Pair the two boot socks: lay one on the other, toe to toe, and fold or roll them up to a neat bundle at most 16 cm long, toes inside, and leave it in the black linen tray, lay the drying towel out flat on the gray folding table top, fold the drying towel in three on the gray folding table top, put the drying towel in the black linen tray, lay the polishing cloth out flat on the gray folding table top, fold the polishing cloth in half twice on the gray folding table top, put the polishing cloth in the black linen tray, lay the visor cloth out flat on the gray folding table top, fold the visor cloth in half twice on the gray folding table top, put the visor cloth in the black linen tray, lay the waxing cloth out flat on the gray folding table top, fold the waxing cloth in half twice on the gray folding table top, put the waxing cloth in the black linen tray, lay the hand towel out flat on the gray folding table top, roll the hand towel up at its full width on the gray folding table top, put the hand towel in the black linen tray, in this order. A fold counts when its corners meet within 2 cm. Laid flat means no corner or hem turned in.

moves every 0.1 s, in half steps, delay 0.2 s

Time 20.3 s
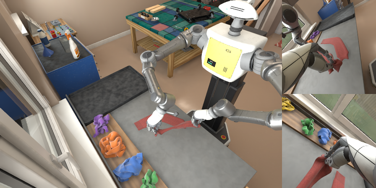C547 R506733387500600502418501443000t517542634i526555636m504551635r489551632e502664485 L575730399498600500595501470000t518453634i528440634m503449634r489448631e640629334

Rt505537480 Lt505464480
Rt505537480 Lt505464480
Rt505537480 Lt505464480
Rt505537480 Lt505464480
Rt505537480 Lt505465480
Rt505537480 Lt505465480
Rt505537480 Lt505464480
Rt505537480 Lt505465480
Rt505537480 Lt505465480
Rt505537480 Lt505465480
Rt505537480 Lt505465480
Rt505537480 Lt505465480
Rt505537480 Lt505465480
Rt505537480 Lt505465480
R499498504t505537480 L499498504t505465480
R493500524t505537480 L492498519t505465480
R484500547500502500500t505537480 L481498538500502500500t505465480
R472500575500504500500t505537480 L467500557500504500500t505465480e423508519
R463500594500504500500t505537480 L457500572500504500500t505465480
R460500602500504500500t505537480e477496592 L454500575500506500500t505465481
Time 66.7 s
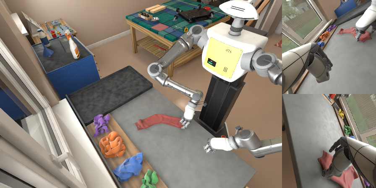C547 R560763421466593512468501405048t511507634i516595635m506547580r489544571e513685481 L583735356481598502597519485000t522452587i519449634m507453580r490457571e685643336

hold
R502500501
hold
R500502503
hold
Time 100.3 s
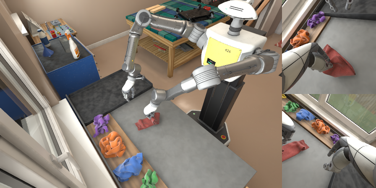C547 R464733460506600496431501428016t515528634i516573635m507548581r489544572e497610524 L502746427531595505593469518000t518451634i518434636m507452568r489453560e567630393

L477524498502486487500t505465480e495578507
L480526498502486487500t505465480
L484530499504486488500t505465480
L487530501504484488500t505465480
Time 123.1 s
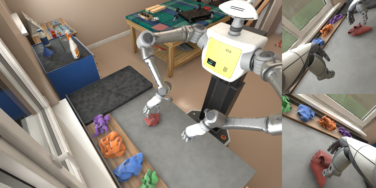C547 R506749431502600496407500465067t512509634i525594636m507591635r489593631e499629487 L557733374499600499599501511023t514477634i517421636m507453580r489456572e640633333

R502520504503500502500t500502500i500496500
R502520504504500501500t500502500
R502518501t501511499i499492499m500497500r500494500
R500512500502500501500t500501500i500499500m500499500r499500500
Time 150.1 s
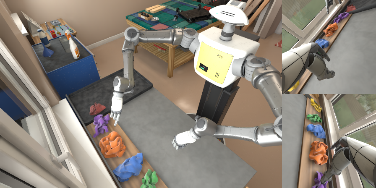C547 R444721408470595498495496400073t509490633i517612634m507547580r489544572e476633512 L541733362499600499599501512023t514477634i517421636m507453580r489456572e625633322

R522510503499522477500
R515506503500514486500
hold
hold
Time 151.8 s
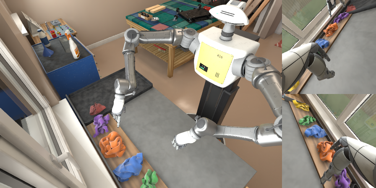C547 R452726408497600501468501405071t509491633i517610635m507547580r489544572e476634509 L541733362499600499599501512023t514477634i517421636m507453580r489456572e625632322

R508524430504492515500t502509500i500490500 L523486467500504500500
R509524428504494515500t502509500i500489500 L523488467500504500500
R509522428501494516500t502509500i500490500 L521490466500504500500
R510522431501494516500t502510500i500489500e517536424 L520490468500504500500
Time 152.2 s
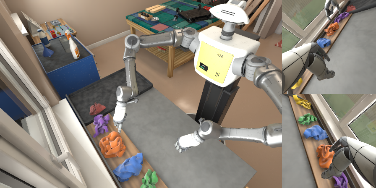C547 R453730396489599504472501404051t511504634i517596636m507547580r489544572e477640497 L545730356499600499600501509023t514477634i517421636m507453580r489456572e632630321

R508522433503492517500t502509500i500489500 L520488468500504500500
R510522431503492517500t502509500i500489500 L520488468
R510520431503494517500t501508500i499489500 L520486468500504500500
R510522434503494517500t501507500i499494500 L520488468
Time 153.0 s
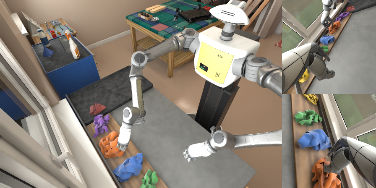C547 R456741366468594507481501402020t514524634i516573636m507547580r489544572e488653466 L554726341498600499600502504023t514477634i517421636m507453580r489456572e646624322

R503504482500496507500t501503500m500500501 L505494493
Rt500502501m500500501r500500501
Rt500509498i501491497m500500499r500500499 L500498503
Rt500502500i500501500m500500499r500500501
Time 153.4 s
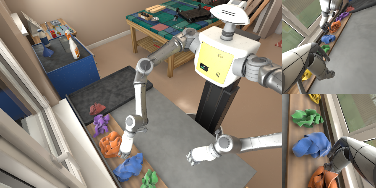C547 R457744356461592507484501401014t515528634i517569635m507547580r489544570e494658457 L556725336498600499600502502023t514477634i517421636m507453580r489456572e649622322

R502500501i500502500
R501508498m500500501
R500518497
R496528495
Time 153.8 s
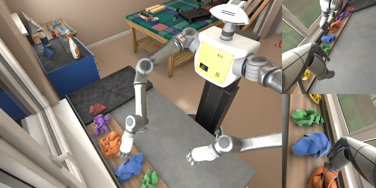C547 R456744356461592507484501401009t516532634i517568635m507547580r489544571e494658457 L556725337498600499600502502023t514477634i517421636m507453580r489456572e649622322

R496534492
R500534493
R501532496
R501528498
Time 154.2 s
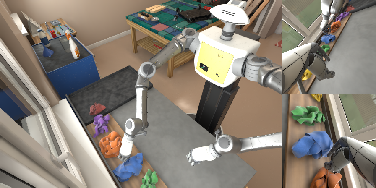C547 R455750354461592507485501401011t515531634i517570635m507547581r489544572e499664453 L556725336498600499600502502023t514477634i517421636m507453580r489456572e649622322

R502524501
R503518502
R502510504
hold
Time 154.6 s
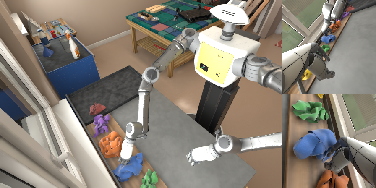C547 R455757353461592507484501401011t515531634i517570635m507547581r489544572e504670449 L556725336498600499600502502023t514477634i517421636m507453580r489456572e649622322

hold
hold
hold
hold
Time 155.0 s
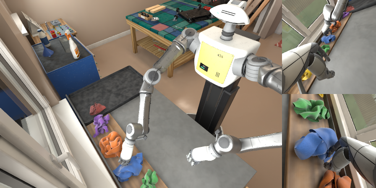C547 R455759352461592507485501401011t515531634i517570635m507547581r489544572e505672449 L556725336498600499600502502023t514477634i517421636m507453580r489456572e649622322

R505496511i499501501
hold
hold
hold
Ri500499499
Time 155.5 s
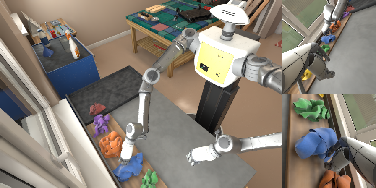C547 R455759353460592507484501401012t515531634i516571636m507547581r489544572e504672450 L556725336498600499600502502023t514477634i517421636m507453580r489456572e649622322

hold
R504498505
R504500505
R503502507
R503502507
R503502507
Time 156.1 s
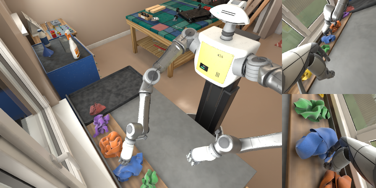C547 R455759353461592507485501401011t515531634i516570635m507547581r489544572e505672449 L556725336498600499600502502023t514477634i517421636m507453580r489456572e649622322

hold
R504500505i500501500
R504502505
Ri500501501
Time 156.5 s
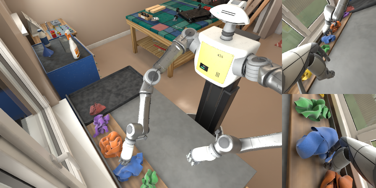C547 R455760353461592507484501401011t515531634i516570635m507547581r489544572e505673449 L556725336498600499600502502023t514477634i517421636m507453580r489456572e649622322

Ri500502501
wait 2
Rt500502500i500498500
Rt501504500i501496500
Ri501496500
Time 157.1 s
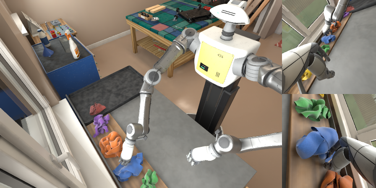C547 R455760353460592506484500401011t515531634i516570635m507547581r489544572e506673449 L556725337498600499600502502023t514477634i517421636m507453580r489456572e649622322

Rt501504500i501495500
R504500508t501503500i501494500
Rt501503501i501494500
Rt501503501i501493500
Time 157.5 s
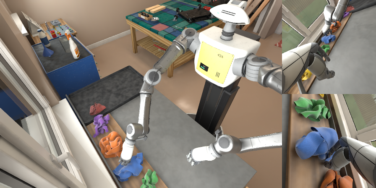C547 R455760353460592506484500401005t516536634i517567636m507547581r489544572e506673449 L556725336498600499600502502023t514477634i517421636m507453580r489456572e649622322

Rt501504500i501493499
Rt501506500i501491499
Rt501506500i501492499
Rt501505500i501493499
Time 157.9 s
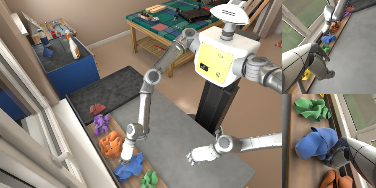C547 R455760353460592506485500401000t517540635i517562636m507547581r489544572e506673449 L556725336498600499600502502023t514477634i517421636m507453580r489456572e649622322

Rt501506500i501492498
Rt501506500
Rt501507498i501494498m500500499
Rt503521491i504479491m500500497r500500497
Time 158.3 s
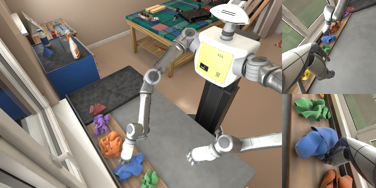C547 R455760353460592507484500401000t517544635i518556636m507547581r489544572e506673449 L556725337498600499600502502023t514477634i517421636m507453580r489456572e649622322

Rt504535482i507466482m500500496 L500498503
R503500507t505540478i508462477r500500497
Rt505539479m500500497r500500497
Rt505539479m500500497r500500497
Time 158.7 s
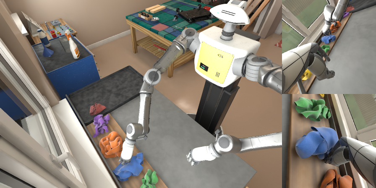C547 R455760353460592507484501401000t518545635i518554635m507547577r489544569e506673449 L556725337498600499600502502023t514477634i517421636m507453580r489456572e649622322

Rt505539479m500500497r500500497
Rt505539479m500500497r500500497
Rt505539479m500500497r500501497
Rt505539479m500500497r500501497
R504498505t505539479m500500497r500501497
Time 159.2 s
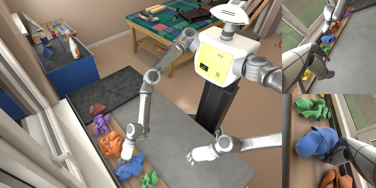C547 R455760353460592507484501401000t518546635i518554635m507547573r490544565e505673449 L556725337498600499600502502023t514477634i517421636m507453580r489456572e649622322

R504490505t505539479m500500497
R505480503t505539479m500501498r499501498
R507466505t504534483i506468482m500501498
R512458504t504532484i506469483m500501499r500502499
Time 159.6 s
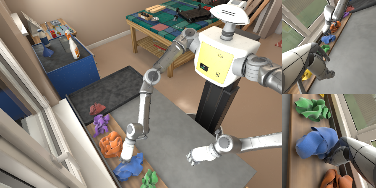C547 R456760353461592507485501401000t518546635i518554635m507547570r489545561e505673449 L556725336498600499600502502023t514477634i517421636m507453580r489456572e649622322

R511454505t505535482i507466481m500501499
R512452504498500499500t501507497i501494498
R511450505497500498500t501506498i501495499m500499504r500498504
R512446504494500498500i501495498m500498507r500497506
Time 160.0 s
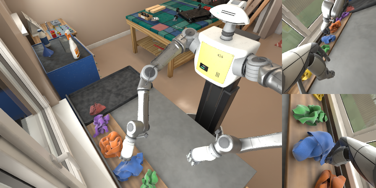C547 R457752353460591507485500401000t518546635i518554635m507548568r489547560e500666452 L556725337498600499600502502023t514477634i517421636m507453580r489456572e649622322

R515444506492500497500t502517494i502485494m500499506
R515442506491500496500t500502499i499500500m500500504r500499504e477466523
R515440506491500496500m500500504r500500504
R517438504491500496500m500500504r500500504
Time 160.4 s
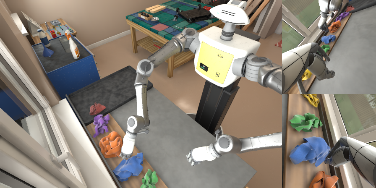C547 R460741353461592503484497401000t517543635i518553635m507547574r489544565e494660457 L556725336498600499600502502023t514477634i517421636m507453580r489456572e649622322

R517432507491500496500t504531486i506472486m500500502r500500501
R516438509491500496500t505537482i507466481m500500497r500500497
R514450508492500497500t505536482i507466481e490474515
R511466505t504534484i506468483m500500497r500500497
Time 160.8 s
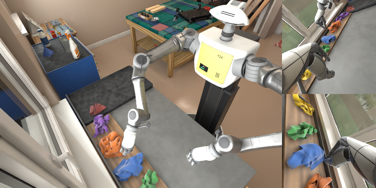C547 R463728353463593496484490402000t517544635i518555636m507547578r489544569e489652464 L556725336498600499600502502023t514477634i517421636m507453580r489456572e649622323

R507482505498500499500t504531486i506471485m500500497r500501497
Rt503527488i505474487m500500497
R500500503t502517493i503483493m500501497
Rt502519492i503481492m500500499
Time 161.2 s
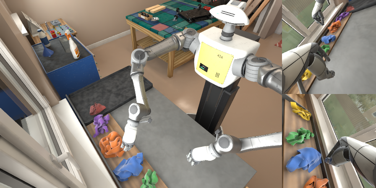C547 R465720353465593493484487402000t518546635i518555636m507547574r489544565e487648467 L556725337498600499600502502023t514477634i517421636m507453580r489456572e649622323

Rt502522491i504478491
Rt503526489i505474488
Rt502520492i502480491
Rt500501500i499500500m500500503r500499503
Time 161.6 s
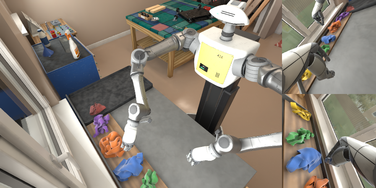C547 R465721353465593493484487402000t518546635i520555636m507547571r489545563e487648467 L556725337498600499600502502023t514477634i517421636m507453580r489456572e649622323

Rt501507498i501495498m500500505r500499505
Rt503524490i504477490m500500503r500500502
Rt503525490m500500499r500501499
Rt503527488i505474488m500500497r500501497
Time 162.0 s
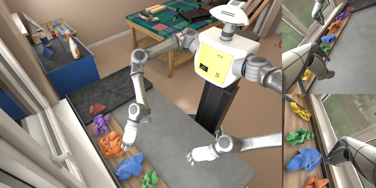C547 R465721353465593493484487402000t517544635i518556636m507547574r489544566e487648467 L556725336498600499600502502023t514477634i517421636m507453580r489456572e649622323

Rt501513496i502488496
Rt501509497i501492497m500500501r500499500
Rt501510497r500499502
Rt500502499i500500501m500500504r500499503
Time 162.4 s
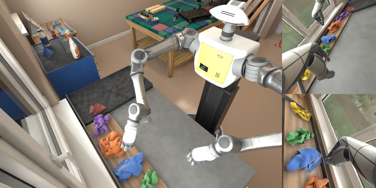C547 R465721353465593493484487402000t517544635i518555635m507547573r489545565e487648467 L556725336498600499600502502023t514477634i517421636m507453580r489456572e649622323

Rm500500504r500500504
Rm500500504r500500504
Rt502518494i503485495r500500502
Rt503526490i504477490m500500498r500500498
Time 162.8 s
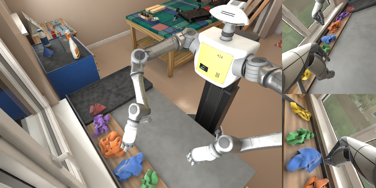C547 R465721353465593493484487402000t517543635i518556636m507547577r489544568e487648467 L556725336498600499600502502023t514477634i517421636m507453580r489456572e649622323

Rt501507498i500496499m500500497
Rt500502499i498501500m500500499r500500499
Rt501507498i500496499m500500502r500500502
Rt504530487i505472486m500500499r500500499
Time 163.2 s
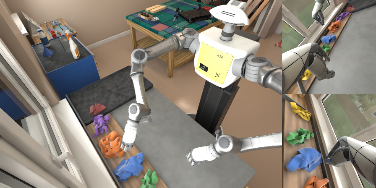C547 R465721353465593493484487402000t517544635i519555636m507547576r489544567e487648467 L556725336498600499600502502023t514477634i517421636m507453580r489456572e649622323

Rt505538480i507463479m500500497r500500497
Rt504531485i506469484
Rt503527488i505472487m500500497r500500497
Rt503528487i505471486m500500497r500501497
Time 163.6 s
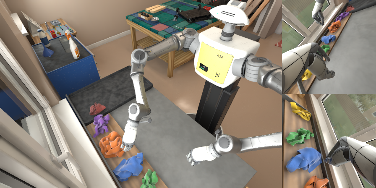C547 R465721353465593493484487402000t518546634i518556636m507547575r489544566e487648467 L556725336498600499600502502023t514477634i517421636m507453580r489456572e649622323

Rt502522491i504477490
Rt500501500i499500500m500500501r500500501
Ri499500500m500500504r500499504
Rt501510497i501491497m500500505r500499505
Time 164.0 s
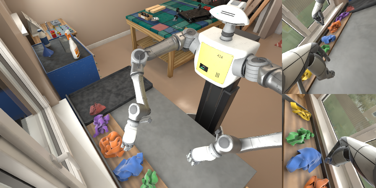C547 R465721353465593493484487402000t518545635i518555635m507547572r489545563e487648467 L556725336498600499600502502023t514477634i517421636m507453580r489456572e649622323

Rt502519493i503482493m500500502r500500502
Rt502519493m500500499r500501500
Rt502516494i503486494r500501498
Rt502517494i503484494
Rt502520492i503481492m500500499
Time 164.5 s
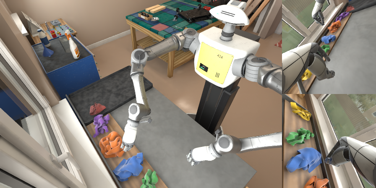C547 R465721353465593493484487402000t517545635i518555636m507547576r489544567e487648467 L556725336498600499600502502023t514477634i517421636m507453580r489456572e649622323

Rt503525489i503475488m500500498r500500499
Rt502518492i502481492r500500499
R500498510t502517493i503483493
R492496529497506498500t500506497i501495498m500500502r500499502
R482496553496514495500t498488499i499515501m500500506r500499505
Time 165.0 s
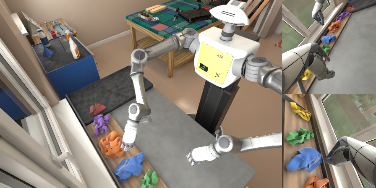C547 R465721353465593493484487402000t518545635i518555636m507547573r489545565e487648467 L556725336498600499600502502023t514477634i517421636m507453580r489456572e649622323

R471492580493524493500t497481500i499517500m500500507r500499506
R464490597492528490500t496479500i498520500e472506581
R462494603492530490500i499513499
R460496602492530490500e480504584
